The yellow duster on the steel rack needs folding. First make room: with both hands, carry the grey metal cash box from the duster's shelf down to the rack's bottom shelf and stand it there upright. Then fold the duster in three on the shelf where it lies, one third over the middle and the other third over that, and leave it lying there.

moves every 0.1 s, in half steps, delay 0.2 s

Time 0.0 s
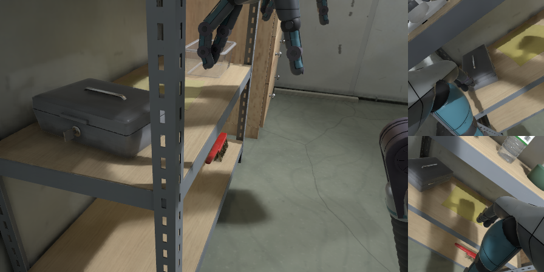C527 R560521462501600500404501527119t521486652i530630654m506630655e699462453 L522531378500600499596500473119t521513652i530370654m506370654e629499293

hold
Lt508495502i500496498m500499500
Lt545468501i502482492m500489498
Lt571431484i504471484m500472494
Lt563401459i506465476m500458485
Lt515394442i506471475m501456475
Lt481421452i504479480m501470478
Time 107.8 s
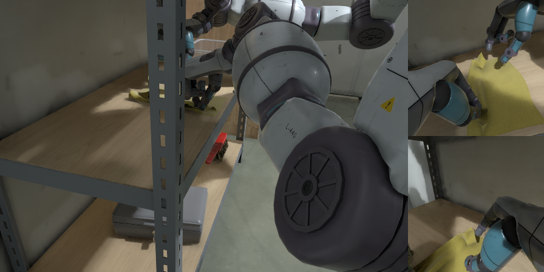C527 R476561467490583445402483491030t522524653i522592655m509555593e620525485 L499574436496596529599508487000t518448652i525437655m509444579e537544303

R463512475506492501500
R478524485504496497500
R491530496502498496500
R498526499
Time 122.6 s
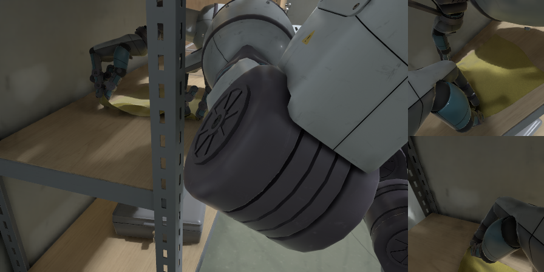C527 R441568432487580442401493512000t517547654i526560654m509556579e587537463 L495573421496599490593500464004t521459653i524425655m509445592e516533302

R494506486502502501500 L494500471494500504500
R495506487504502502500 L497494470497500505500
R495506491 L502486472501498507500
R498504495 L513476473511496510500
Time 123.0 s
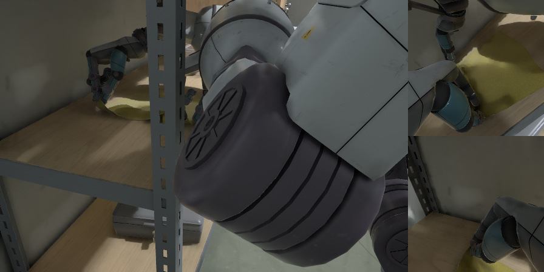C527 R439570429487581443401493513000t517547654i526560654m509556579e586538461 L494573415493599486593501464004t521459653i524425655m509445592e515532298

L522470477517496510500e510500456
L528470484524498509500
L527472495527500509500
L528478502529502505500
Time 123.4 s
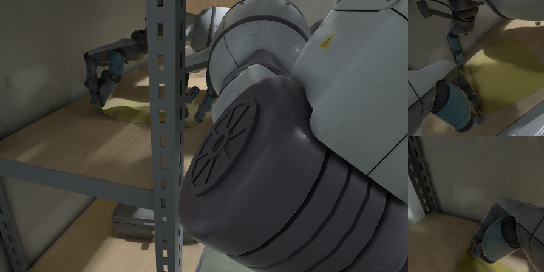C527 R439570428486582444401492513000t517547654i526560654m509556579e586538460 L496568410487599494593511466004t521459653i524425655m509445592e517532289

L528480507530502501500
L527480509531502500500e520504459
L526482510530504501500
L519486507524502501500
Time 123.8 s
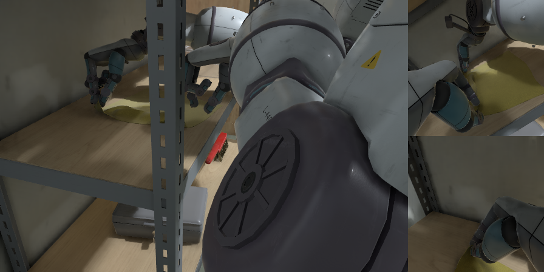C527 R439570428486582444401492513000t517547654i526560654m509556579e586538460 L501563412483598512593520468004t521459653i524425655m509445592e521533283

L513492504518502500500
L507496503
L502500501
L500500500502500501500
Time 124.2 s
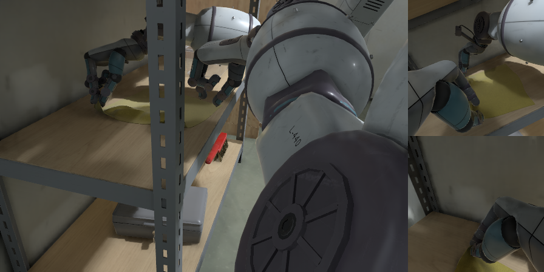C527 R439570428486582444401492513000t517547654i526560654m509556579e586538460 L506560414483594530592526470004t521459653i524425655m509445592e525534276

hold
hold
L494502488496500500500t501502500i500498500
L488504474489500499500t500505500i499495500e486488489
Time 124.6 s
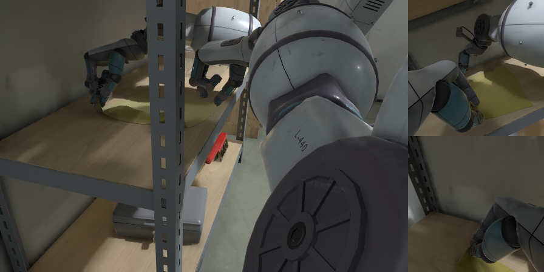C527 R439570428486582444401492513000t517547654i526560654m509556579e586538460 L506560414483594531592527471004t521459653i524425655m509445592e526534276

L478506454480500499500t500508500i499492500e476480480
L471508440473500500500t500510500i499490500e473474474
L468510429471500500500t500511500i499490500e474472467
L469510432471500500500e475472468
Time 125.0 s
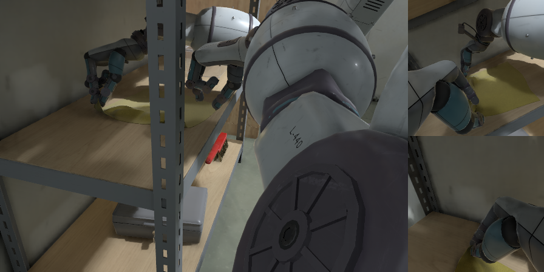C527 R439570428486582444401492513000t517547654i526560654m509556579e586538460 L503561407483596522592524468013t521465653i523419655m509445592e522530272

L473508445478500500500e480478477
L484504464485500499500
L492502480491500500500
L496500494496500500500
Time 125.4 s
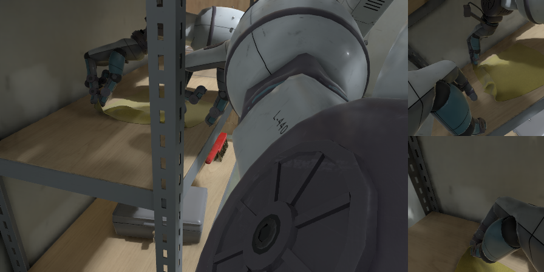C527 R439570428486582444401492513000t517547654i526560654m509556579e586538460 L498563394483598506592518465026t521474653i522410655m509445592e519526267

L500500500
hold
Lt500497500i500503500
L498500504503496499500t500494500i500506500
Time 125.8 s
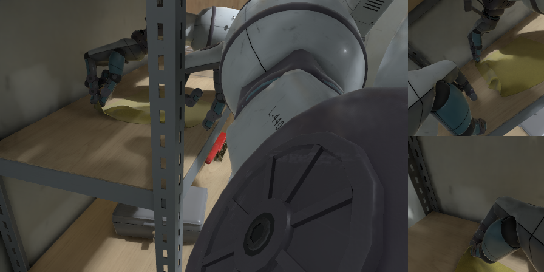C527 R439570428486582444401492513000t517547654i526560654m509556579e586538460 L497563392483599502592517464026t521474653i522410655m509445592e518525266

L494500508507494499500
L489502513512488497500t500495500i500506500
L486504515517482497500t500496500i501506500
L482504518521480497500t500496500i501506500
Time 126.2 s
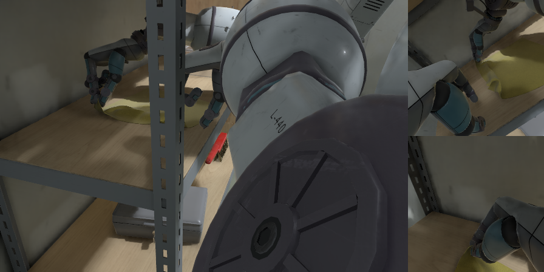C527 R439570428486582444401492513000t517547654i526560654m509556579e586538460 L496563393484599505593517467018t521469653i523416655m509445592e519526267

L481504520521480497500t500496500i501506500e519514507
L481504522522480495500t500496500i500506500e517514510
L479506525522482495500t500496500i500506500e519516511
L473510529522484495500t500496500i501506500e517516510
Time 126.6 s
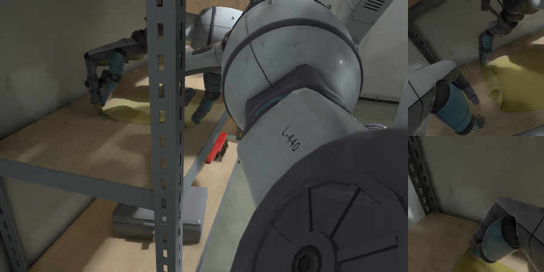C527 R439570428486582444401492513000t517547654i526560654m509556579e586538460 L492564397485597517597518483010t521465653i524423655m509445592e523529268

L469512532521488497500t500496500i501506500e512512512
L469516532518492495500t500495500i501506500e506510514
L474516530512494494500t500495500i501506500e503508517
L477518524508496493500t500495500e498504519
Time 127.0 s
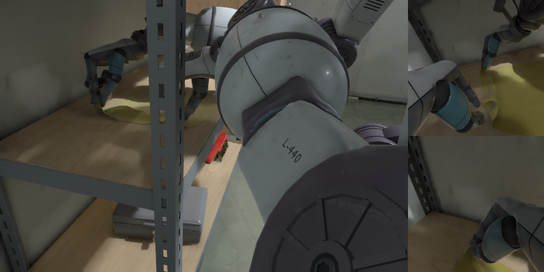C527 R439570428486582444401492513000t517547654i526560654m509556579e586538460 L486566405486594531599516497001t521459653i525431655m509445592e526533272

L481518520503500493500t500495500
L487516514501500494500t500495500
L493510510500500496500t500495500i500501500
L496504505t500495500i500504499
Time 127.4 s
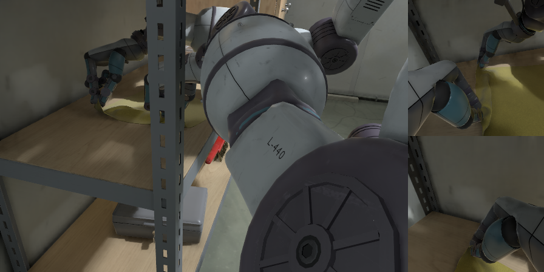C527 R439570428486582444401492513000t517547654i526560654m509556579e586538460 L482570409490593534599511499000t522454653i525435655m509445592e525533275

Lt500494500
Lt500493500
Lt500495498i501505498
Lt501490497i502510497m500500498
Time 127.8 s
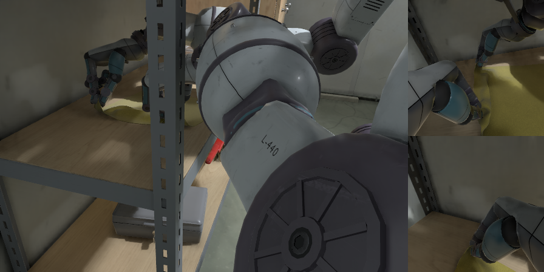C527 R439570428486582444401492513000t517547654i526560654m509556579e586538460 L481570410491594534600510499000t521451655i525435655m509445592e525533276

Lt501486495i502514495m500501496
L501504498t501483495i502514495
R500502500 L499510497m500500496
R500504500 L497516496m500500496
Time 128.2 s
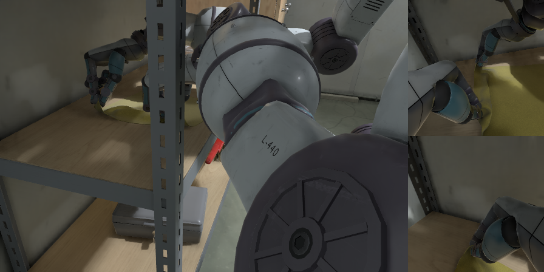C527 R439570428486582444401492513000t517547654i526560654m509556579e586538460 L481571410491594534600510499000t521450654i525436655m509446589e525533276

R500504500 L497516496t502485495m500500496
R500504500 L499512497m500500496
R500504500 Lm500500496
R500506500 L499502497m500500496
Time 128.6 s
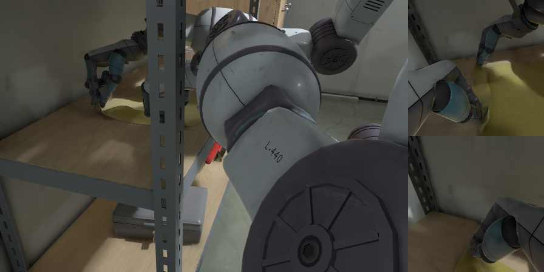C527 R439571428486582444401492513000t517547654i526560654m509556579e586538460 L481573409491594534600510499000t521450654i525436655m509446584e526534275

Lm500500497
R500504500 Lm500499497
R500504500
Lm500499499
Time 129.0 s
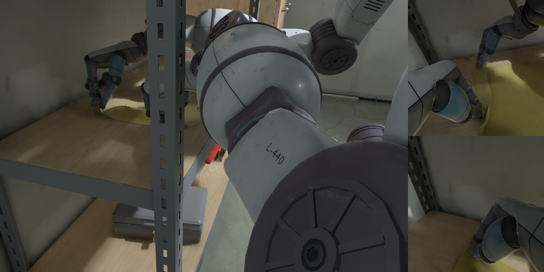C527 R439572428486582444401492513000t517547654i526560654m509556579e586538460 L481573409491593534600510499000t521450654i525436655m509446580e526534275

R498504499 L502502496498498499500
R495504496 L503502490
R495504493500502500500 L506502483496496500500
R494504490 L508502479493494501500
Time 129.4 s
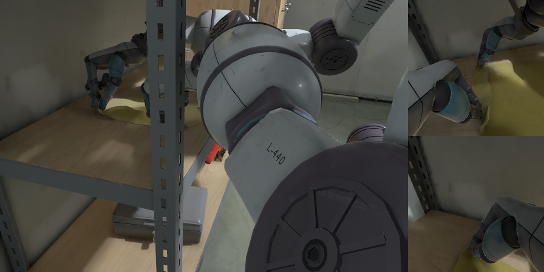C527 R439573428486582444401492513000t517547654i526560654m509556579e586539460 L481573408491594534600509500000t521450654i525436655m509445579e526534275

R494504490500502500500 L509502478493492501500
R492504489500502500500 L509504476494492499500
R492504489500504500500 L510504474492492498500
R494504490 L509504476492494498500
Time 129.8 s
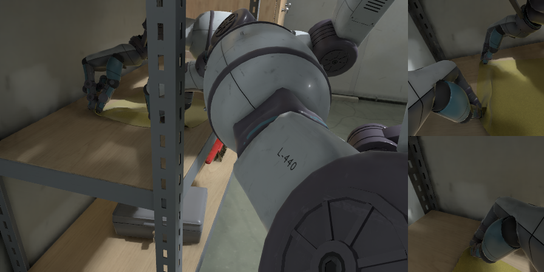C527 R438573426486582444401492514000t517547654i526560653m509556579e585539458 L483573404490595530599510504000t521450654i525436655m509445579e528534274

R494504490500504500500 L508504475494494499500
R494504490 L508502475494492499500
R494504488500502500500 L508502475494492499500
R494504490500502500500 L508504475493492501500
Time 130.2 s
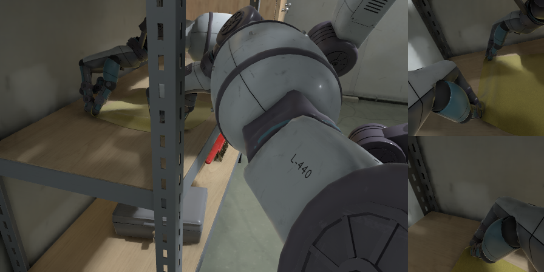C527 R436574424484582444402492516000t517547654i526559653m509556579e584540456 L485573398489596526599509508000t521450654i525436655m509445579e530535273

R494504490500504500500 L508504475493494501500
R494504490 L509504478494494499500
R497504492 L504504482
R498504495 L503504488498496499500
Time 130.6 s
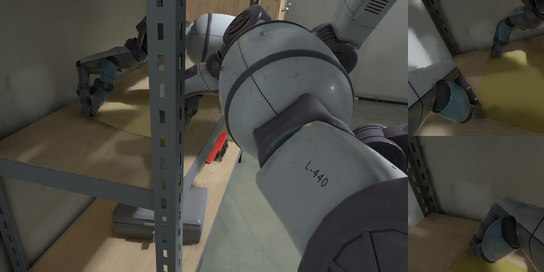C527 R435574422483582445402492518000t517547654i527559653m509556579e583541453 L486573392488597521599509513000t521449654i525436655m509445579e533536271

R499504497
hold
hold
Lt501499499i500499500m500501505
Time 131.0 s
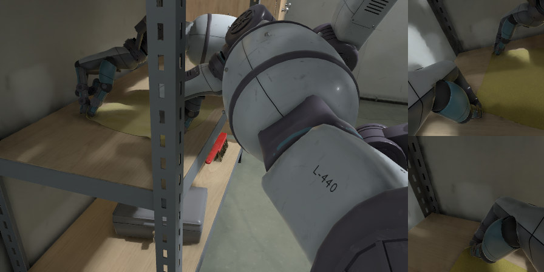C527 R435574421483582445402492518000t517547654i527559653m509556579e583541453 L487573391488597520599509515000t521450654i525436655m509445579e533536270

Lt500500499m500501508
Li500499500m500501510
L498502499t500496498i501504499
Lt501490497i502510497m500500501
R498504499t505513496i501491497 Lt502484494i503517494m500500497
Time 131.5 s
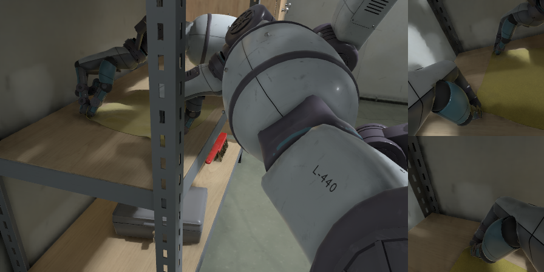C527 R435574421483582445402492518000t517547654i527559653m509556579e583541453 L487574391488597520599509515000t521450653i525433656m509446588e533536270

R496502498t505502498i499505501m500499505 L500498500t502487495i503513495m500500496
R496500498t504487500i497520502m500501508 L500496500t501495498i501505498m500500496
R494498499t505484500i496527502m500499512 L500492500t501498499i500501499m500500496
R491494500t503482500i496526499m500499510 L500490500t500500499i500499500m500500498
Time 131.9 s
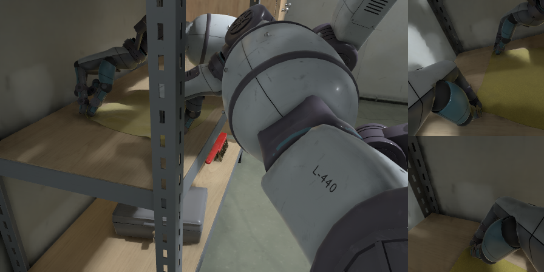C527 R434574421483582445402492518000t519544653i525564655m509555583e582541453 L487573391488597520599509515000t521449653i527435655m509446585e533536270

R489492499t500490500i498514499 L500488500t500512501i499488502m500500502
R492492498 L500488500t500528501i498476502m500500507
R493492497 L500488500t500532501i495466500m500500508
R493486497 L499486502t500524499i496477498m499500507
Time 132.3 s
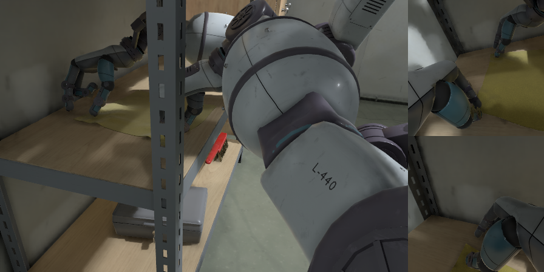C527 R432573421483582445402492518023t521528653i522588655m509554593e581540453 L487571391488597520599509515006t521461653i526423657m509446586e533536270

R495480496 L500486504t500511499e489498508
R500470500500502500500t500498500i500502500 L503484508i499498499
R506462505t500495500i499505500 L504484515498502499500
R516462517498502499500t500491500i499508500 L507486528498506499500t501500500i500501500
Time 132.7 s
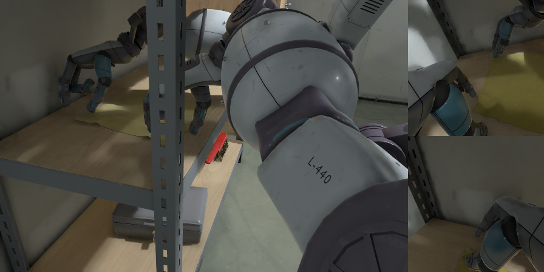C527 R431570420483582445402492519024t521527653i522589655m509554593e580540453 L487569391488597520598509515040t521483653i522400655m508446593e532535271

R533476538496504498500t500492500i499508500 L511494552498512499500e484504541
R549492559495508497500i500505500 L514500571497518496500t500499501e479504552
R561502576495510497500 L516504586497524496500i500501500e476502564
R565506582493510497500 L520506592498528495500t500499500e475502566
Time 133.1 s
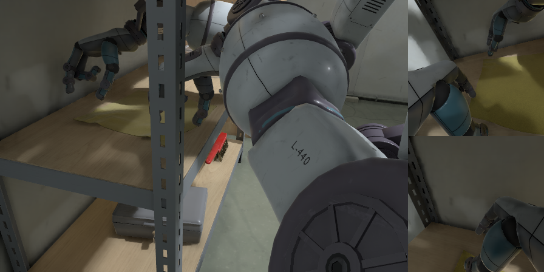C527 R436563426482581444403493522036t521519653i521597655m509554593e583540455 L489567399490598519599509509040t521484653i522401655m508446593e530536276

R565508587493510497500 L521506595498528495500e476500568
R565508587493510497500 L521506595498528495500e478498569
R566510585493512497500 L518506595498528495500e478494569
R562512579492510498500 L517508588498526495500e479494566
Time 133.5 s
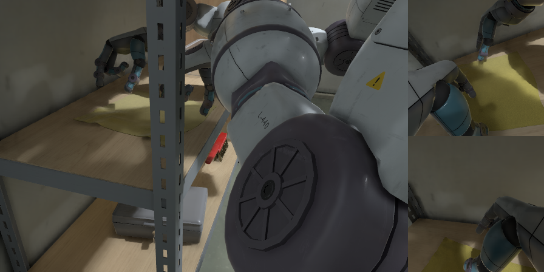C527 R449564443479579442404496529038t521518653i521598655m509554593e597539463 L492568418497598518599505490038t521483653i522401655m508446593e525537290

R551516569494508499500 L515508578500522496500e483494558
R543522558495508497500 L514508567500520496500e487494549
R535528548495506496500 L512508557500518496500e491494542
R528528538496506498500 L509508546501514498500e492494534
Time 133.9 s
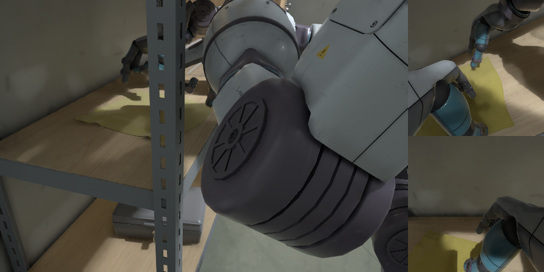C527 R460567458476576440407499536038t521518653i521598655m509554593e610537468 L496570435503599516596501473038t521483653i522401655m508446593e520535304

R519522529498504499500 L506508534501510498500
R514516518 L505504522
hold
R501502503
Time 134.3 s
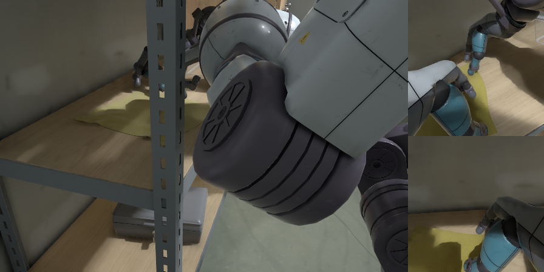C527 R466572466475575439408501539038t521518653i521598655m509554593e616536470 L498571445507599515593499464038t521483653i522401655m508446593e518534313

hold
hold
hold
L500500500e521512503
Le531518504
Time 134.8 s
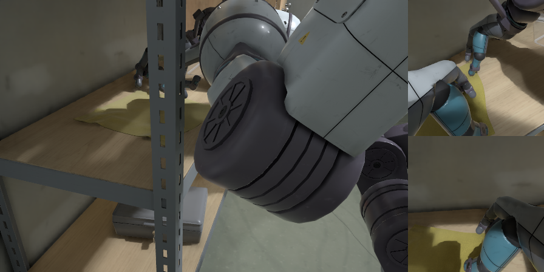C527 R466572466475576439408501539038t521518653i521598655m509554593e616536470 L498571445507599515593499464038t521483653i522401655m508446593e519534313

hold
hold
hold
hold
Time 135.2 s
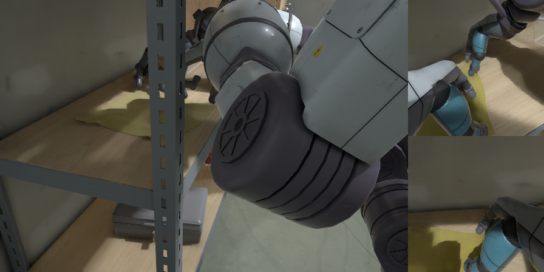C527 R466572466475576439408501539038t521518653i521598655m509554593e616536470 L498571445507599515593499464038t521483653i522401655m508446593e523537313

R498506499500496500500 L501508503500502500500
R496516500500492500500 L503518508500506500500
R495522502500488500500 L504524511500508500500
R496524500500488500500 L504524511
R496518500 L502520505500504500500
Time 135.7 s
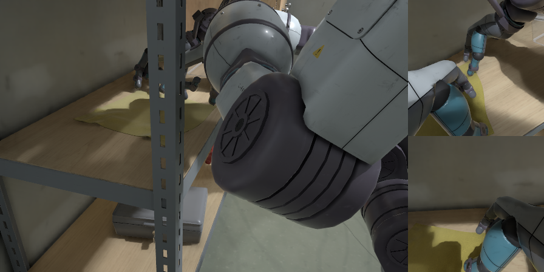C527 R465574466477576439407501536038t521518653i521598655m509554593e614535472 L498574446507599515592499462038t521483653i522401655m508446593e523537313

L501516503501502498500
L500514500
R501514498i499501500 L502512501t502499501
R501512498t497502500
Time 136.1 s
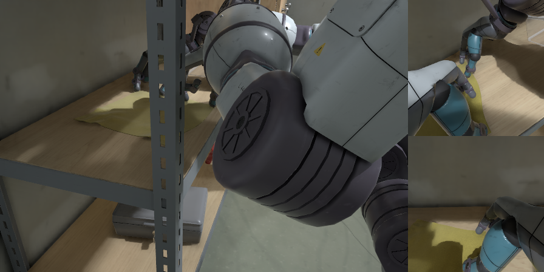C527 R465575466479575438405501532039t523517653i522597655m509554593e613534473 L498574447507599515591499460039t520483653i521402655m508446593e523536314

Ri499502500 L502510501
Rt496502500 Li500501499
R501512498500500500500i498502500 Lt502500500
Rt496503499
Lt503500500
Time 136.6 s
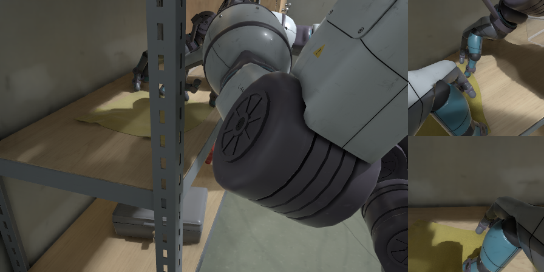C527 R465575466480575437405501532039t523517654i522597655m509554593e613534473 L498574447508599515591499460038t520482653i521402654m508446593e523537313

Rt496503499i499502500
L500510500500500500500i500500501
R500512500i499501500 L500510500499500497500
Rt498503500i500498500 L497512501t500498500i500502501
R503510499t499508500i501493500m500500498 L496512503499500497500t499492499i501507499m501500498
